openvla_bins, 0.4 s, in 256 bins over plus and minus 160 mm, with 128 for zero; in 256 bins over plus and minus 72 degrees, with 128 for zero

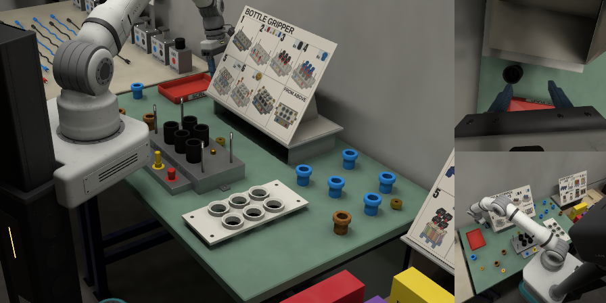R -19 -263 2076, 15 92 37, -66 37 -66, 66. Base. Camera 1731, 1 -87 -50

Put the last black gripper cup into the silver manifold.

156 139 147 128 128 128 153 128 128 128
